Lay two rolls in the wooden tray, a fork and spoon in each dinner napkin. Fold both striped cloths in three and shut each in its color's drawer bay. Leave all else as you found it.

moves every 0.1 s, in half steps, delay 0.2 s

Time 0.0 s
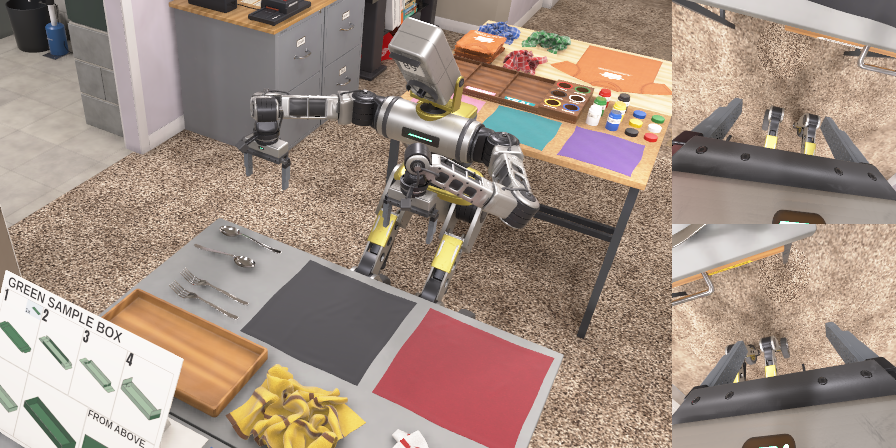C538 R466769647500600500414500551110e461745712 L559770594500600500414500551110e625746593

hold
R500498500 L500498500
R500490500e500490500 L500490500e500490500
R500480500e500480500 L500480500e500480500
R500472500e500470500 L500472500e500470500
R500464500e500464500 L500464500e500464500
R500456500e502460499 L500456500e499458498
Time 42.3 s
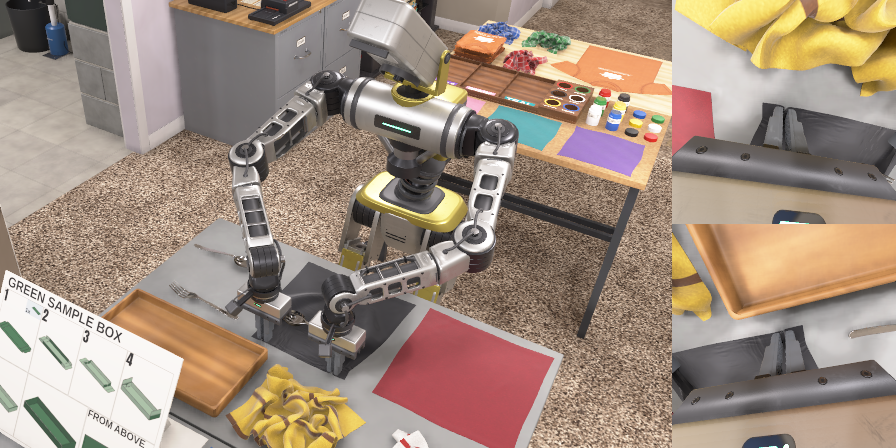C538 R475790518500600500413500550007e461719587 L514790496500600500413500550006e581720519

hold
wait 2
R502500503 L500502503
R504492505 L501492504
R502480506498500501500 L503480508
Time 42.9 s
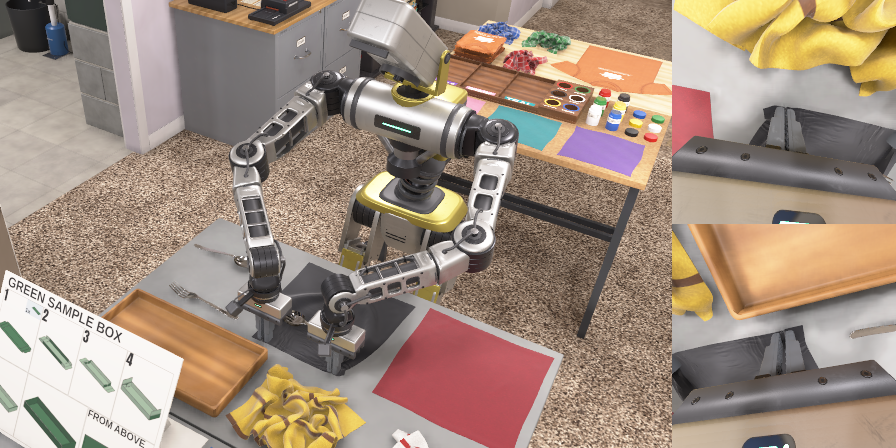C538 R476790518500600500413500550007e461719587 L514790496500600499413500550002e581720519

R505468509497500502500 L505470509497500502500
R507468512491500505500 L506468511491500507500
R508470514486500508500 L508470514486500508500
R511472517485500510500 L511472517485500510500
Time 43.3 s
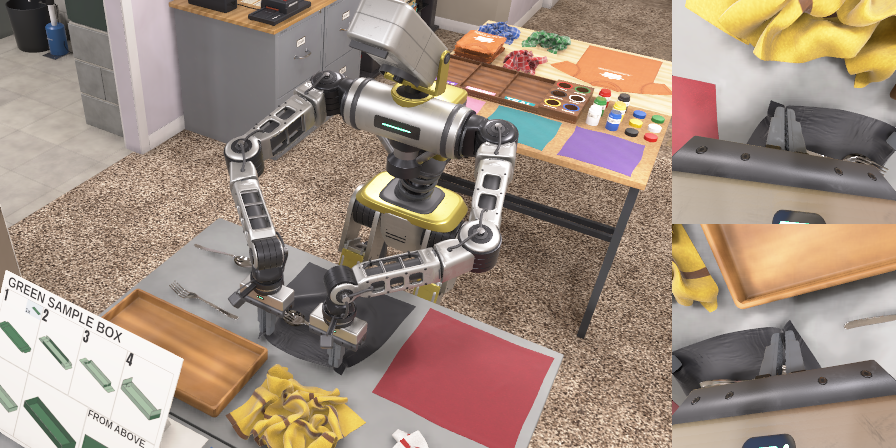C538 R477784520498600496413500550007e457716590 L515784498498600496413500550002e586718517

R512476518485500510500 L511474517485500510500
R513478520486500508500 L512478518486500508500
R512480521486500508500 L513480523488500507500
R514484524488500507500 L514484524488500507500
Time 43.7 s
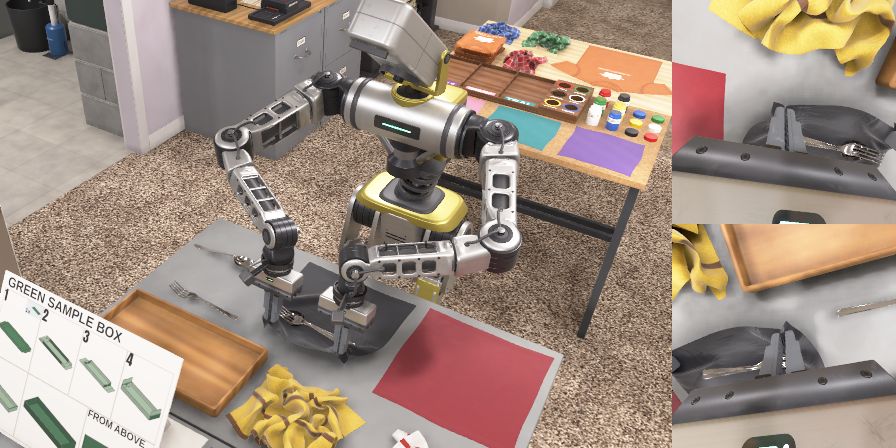C538 R479778524490598485413499550007e451712595 L517778502491598484413500550002e594716515

R515488526488500507500 L516488523486500508500
R515492526486500508500 L517494525486500508500e529494498
R515496526485500510500 L517498528486500508500
R515500526485500510500 L517498528485500510500
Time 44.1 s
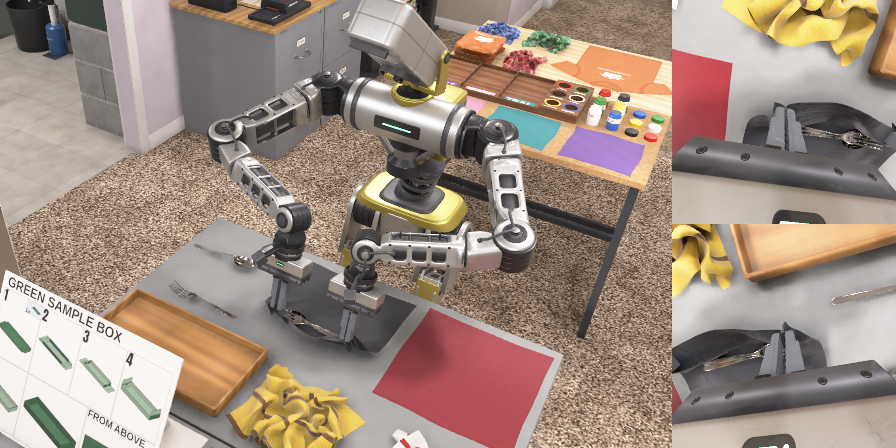C538 R483775530484595474413499550007e447711600 L521776508484595474413499550002e601715515

R517500528486500508500 L517500528485500510500
R517502528486500508500 L515502526486500508500
R515508526486500508500 L515506526488500507500
R514514524488500507500 L514512524488500507500
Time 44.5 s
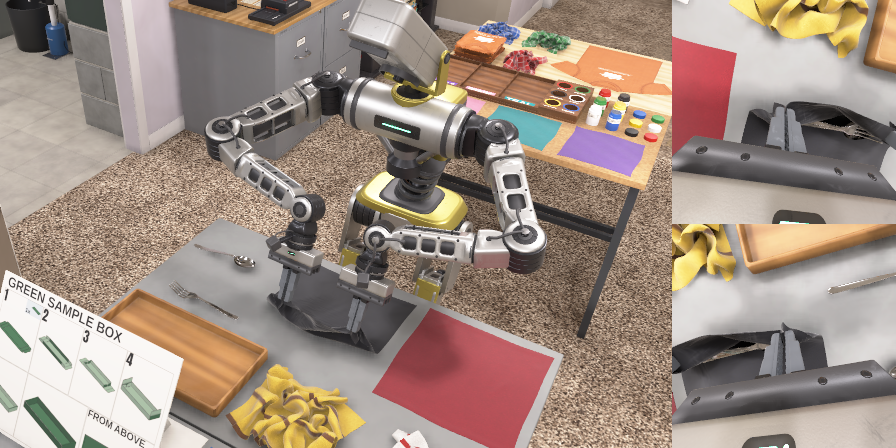C538 R486775536478590463413499550007e445712603 L525775514478590463413499550002e606717515

R513516523489500506500 L513516523488500507500
R511514517491500505500 L512516518491500505500
R509512511495500504500 L507512512495500504500
R505508506497500502500 L502508506498500501500
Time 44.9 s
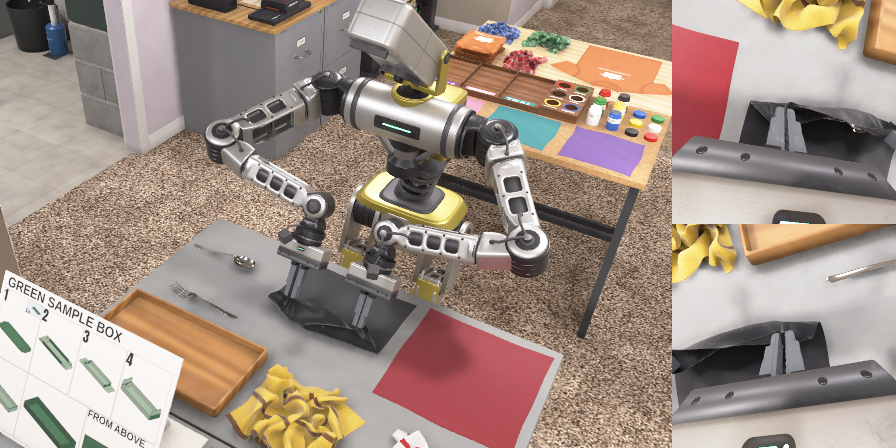C538 R489778541474586456414499550007e445715604 L527778519473586456414499550002e608720516

hold
hold
hold
hold
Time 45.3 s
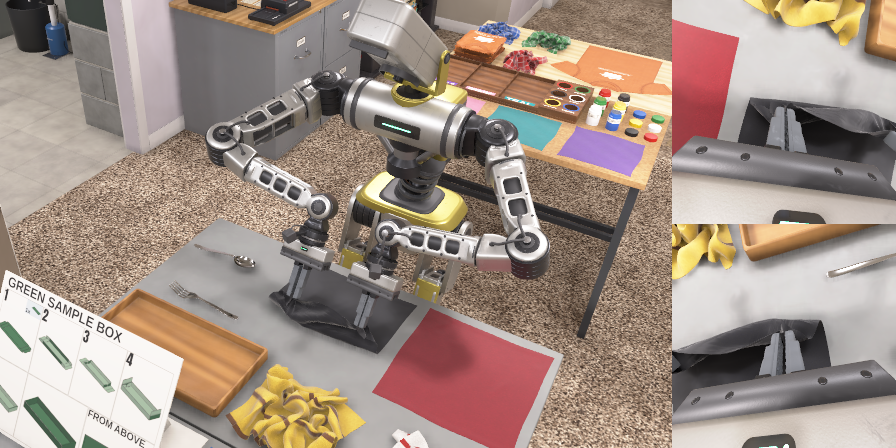C538 R490779541473585455414499550007e445716604 L528779519473585455413499550002e609721517

hold
R501502502498500501500 L502502503497500502500
R504504505497500502500 L505504506495500504500
R505508509497500502500 L507508509494500502500
R507510512494500502500 L507512512494500502500
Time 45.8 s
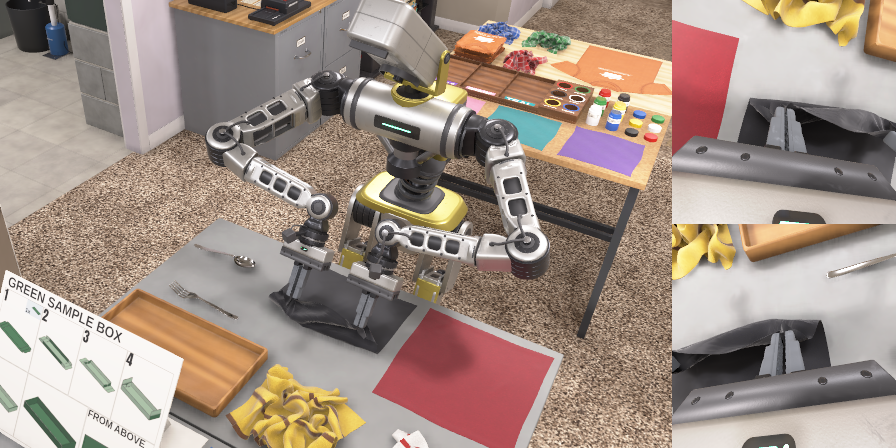C538 R490779542472584454414499550007e445717604 L528779520472584454414499550002e609722517

R507510512492500503500 L507514512492500503500
R507512512495500504500 L507514512494500505500
R509514511497500502500 L508514514495500504500
R509514511494500502500 L507514512497500502500e500506503
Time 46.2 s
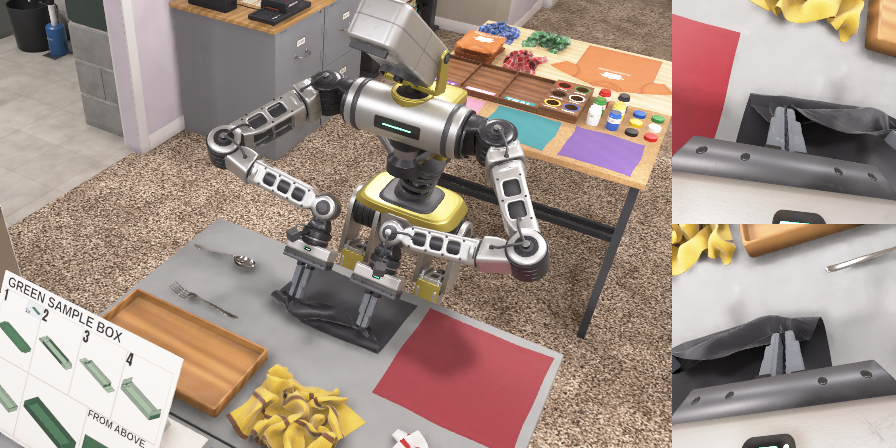C538 R491781544470582450414499550007e446719604 L530782522470581450414499550002e610725518

R507514512 L506514511497500502500
R506514511498500501500 L506514511
R505514509498500501500 L506514511498500501500
R502510506498500501500 L504510505
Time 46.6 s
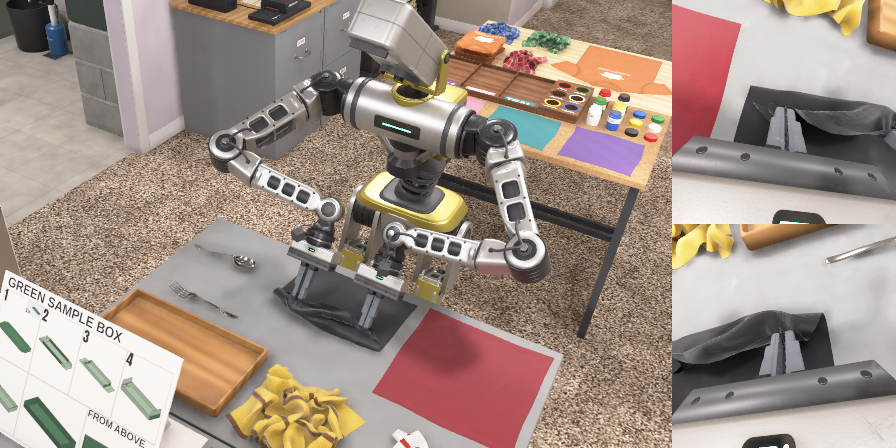C538 R493785547469580448414499550007e447722604 L531785525468579448414498550002e610727519

hold
R500502500
hold
hold
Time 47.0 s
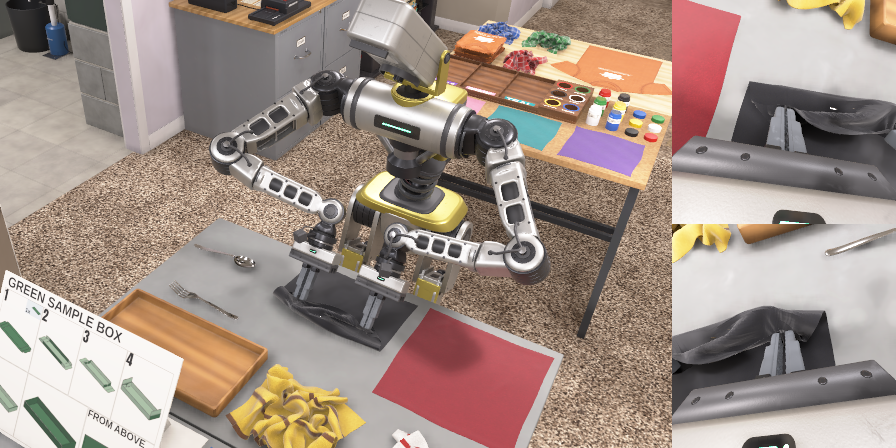C538 R493786548468579447414499550007e447723604 L532787526468579447414498550002e610728519

hold
hold
L501500502500500500515
R500500503500500500504 L503500500500500500508
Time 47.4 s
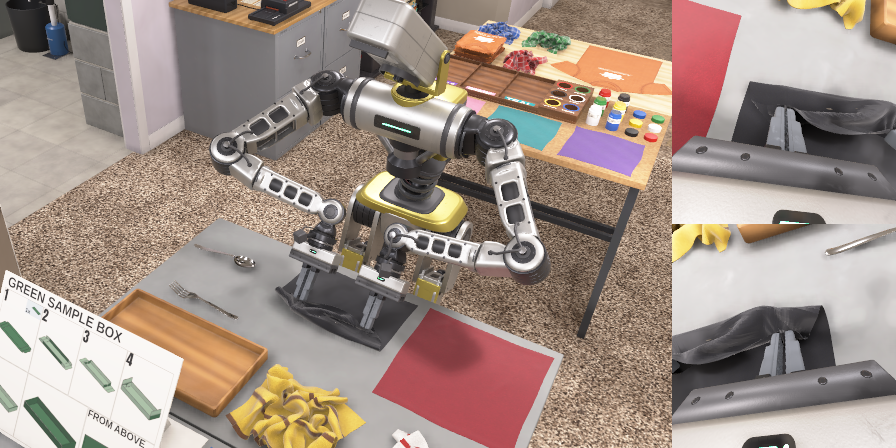C538 R493786548468579448414499550007e447723604 L532787526468579447414498550002e610728519

R498500504
R497500502500500500507 L504500499500500500507
R497502502 L504500499
R498502504500500500507 L504502499500500500510
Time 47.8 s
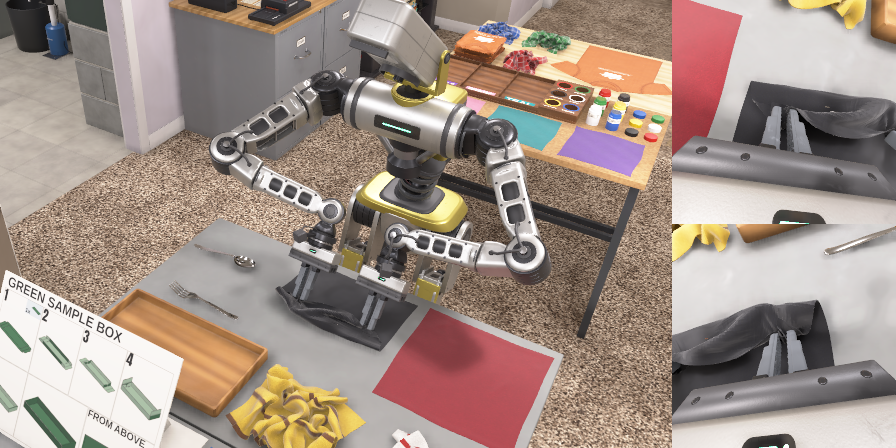C538 R493786548468579448414499550017e447723605 L532786526468579447414498550014e611727519

R497500505 L504502499
R495500504500500500504 L504500499500500500504
R497500502
L502500499
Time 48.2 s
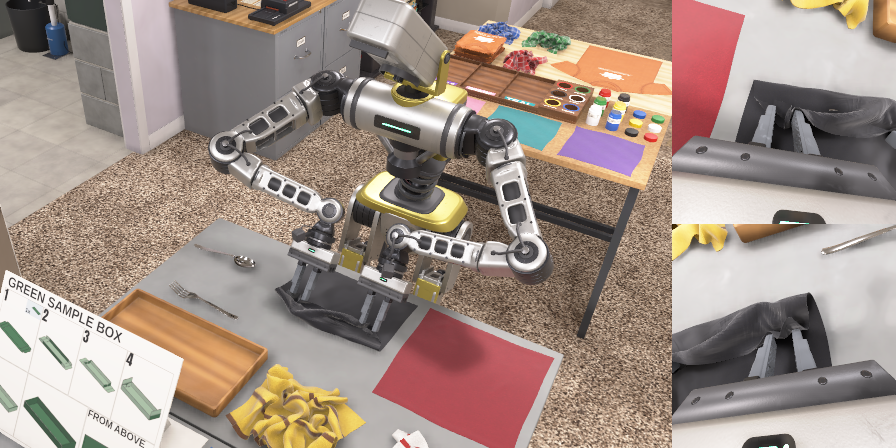C538 R492787549468579447414499550028e446723606 L533787526468579447414498550028e612727519

L502500499
hold
hold
R503488508500500500505 L503486508500500500504
R506474518 L511472517
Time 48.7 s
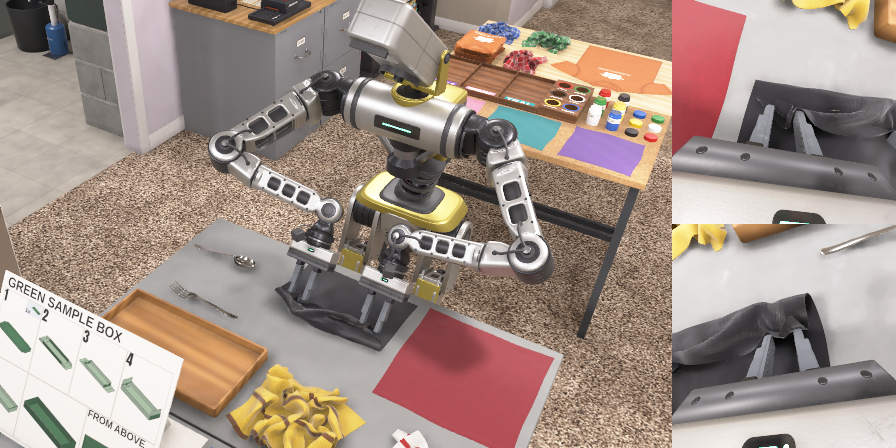C538 R492787549468579447414499550028e446723606 L534787525468579447414498550028e612727519

R514462530 L518462529
R519456541503500498500 L524458537503500498503e501486494
R522464544512500493500 L527464537511500491500
R521476542521500488504 L527476537522500485500
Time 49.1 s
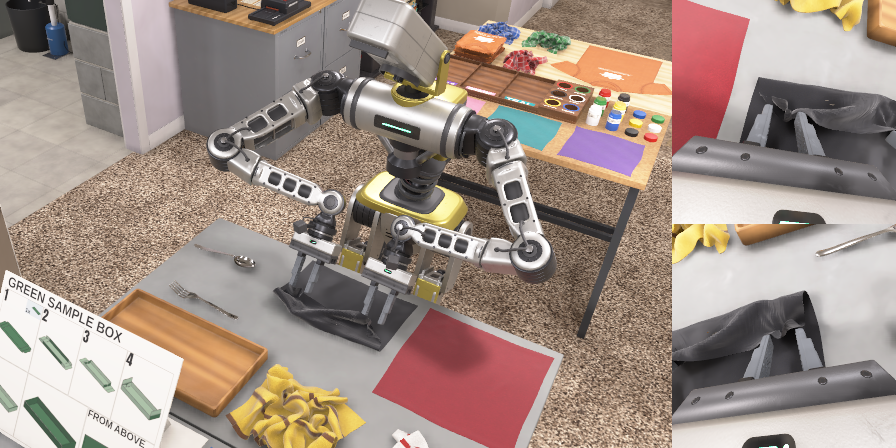C538 R494780554469579448414499550033e445721607 L537780530468579448414498550035e613725519

R517484535526500485500 L523486533528500483500
R514490530528500483500 L521490527528500483500
R512494528529500485500 L520494525528500483500
R515496529529500485500 L518496526528500483505
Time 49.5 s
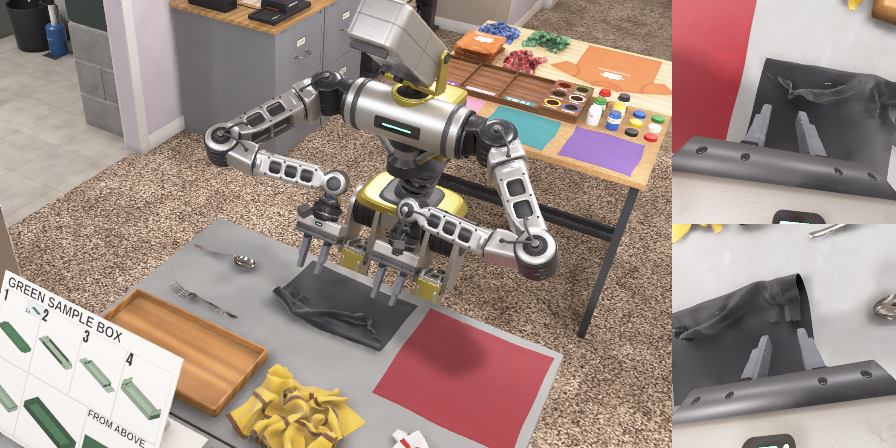C538 R499775563477589461413499550037e443717608 L542775538476589462414499550035e614722518

R516498530528502483500 L520498528528498483500
R517504535528502483500 L522504531528500483497e503490498
R520522538526500485500 L526522536526500485500
R521538539524500486500 L526538536526500485500
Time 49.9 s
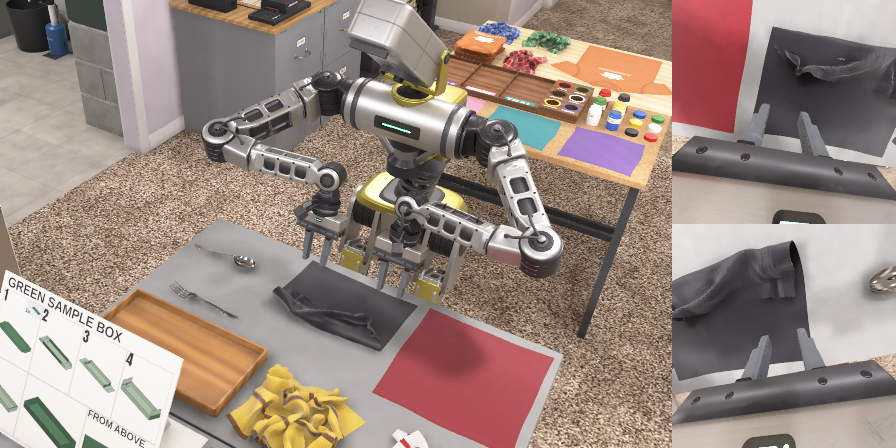C538 R502774570488598481414499551037e442716609 L547774544489598481413499550039e615720517

R518540532520500487500 L521540529520500487500
R512530521514500492500 L515530522514500492500
R504516512508500497500 L507516512
hold
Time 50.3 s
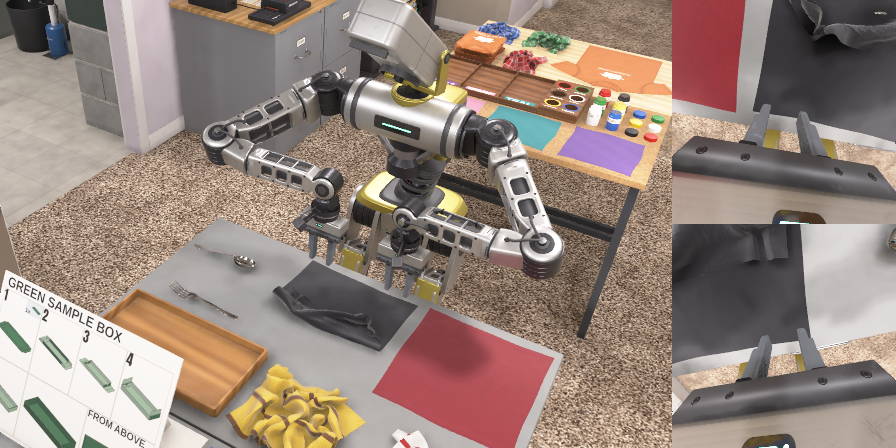C538 R506782577499600498414500550037e443721611 L552782551499600498413500550037e616723518

hold
hold
R503504500 L502504499
R507508502 L503508500500500500503
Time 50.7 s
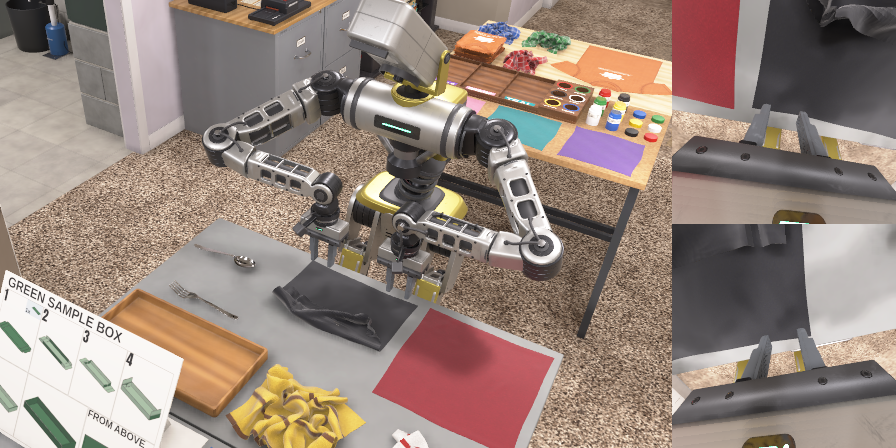C538 R506783578499600500414499550037e443721611 L552783552500600500413500550037e616723519

R508514504 L504514502
R508518504 L504516502500500500496
R507520502 L503520500
R503522500 L501520502
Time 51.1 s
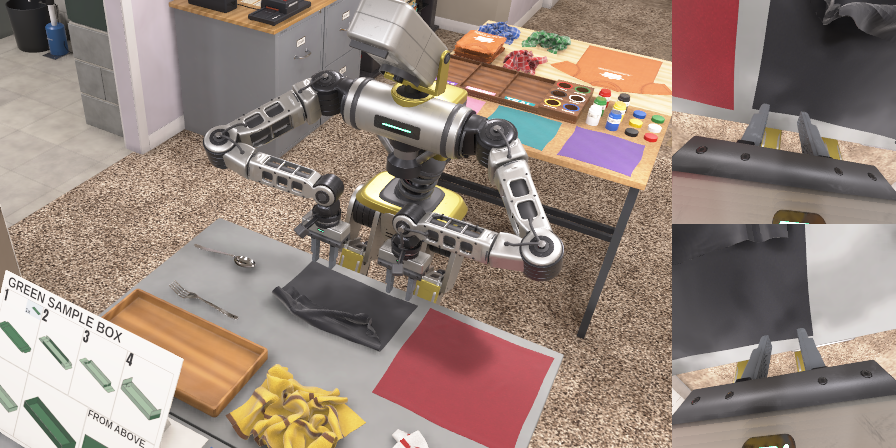C538 R508785579499600500414499550037e444723610 L553785552499600500413500550040e617725519

R500518500 L500518503
R500512500 L498512501
hold
hold
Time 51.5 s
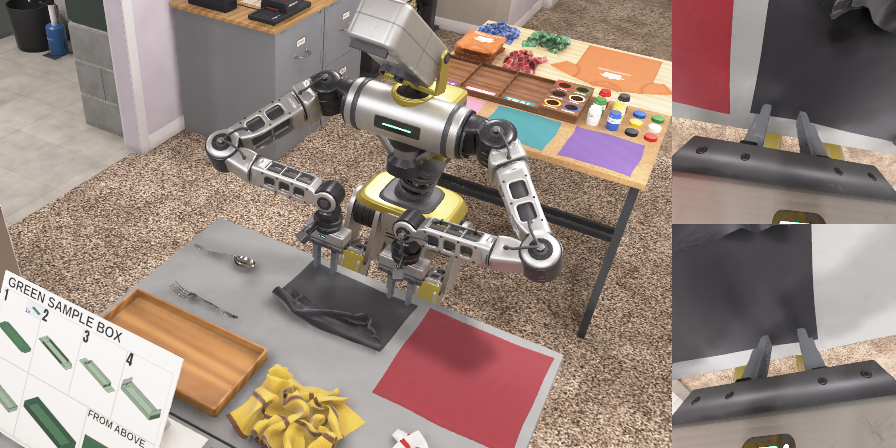C538 R508789579499600500414499550037e444725610 L553789552500600500413500550036e617726520

R500500500500500500497
hold
hold
R500500500500500500509
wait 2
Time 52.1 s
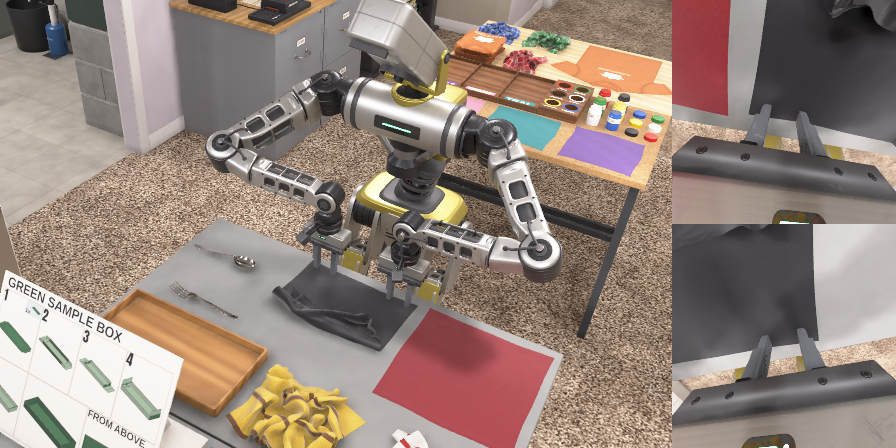C538 R508790579499600500414499550034e444725610 L553789552499600500413500550036e617726520

hold
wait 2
R500502500 L500502500
R500504500 L500504500
R500506500 L500506500
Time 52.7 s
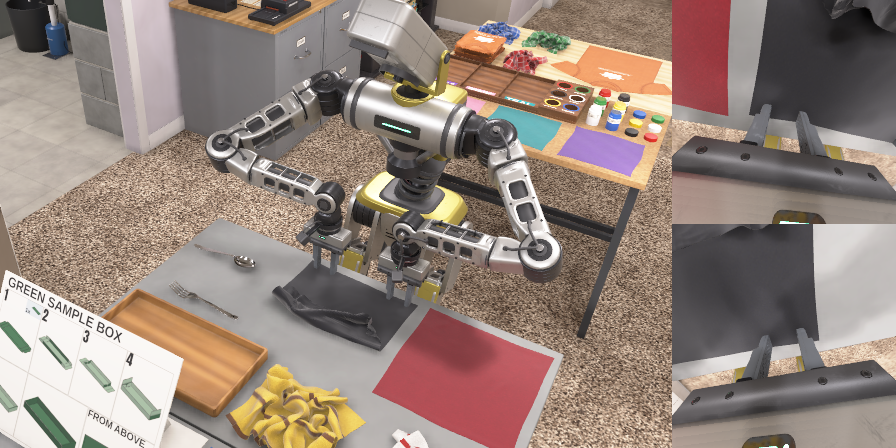C538 R508790579499600500414499550036e444725610 L553789552499600500413500550036e617726520

L500506500
L500508500
hold
R500506500500500500494 L500506500502500499493
R502506499 L498506501
R504506499501500502494 L497504502500500500495
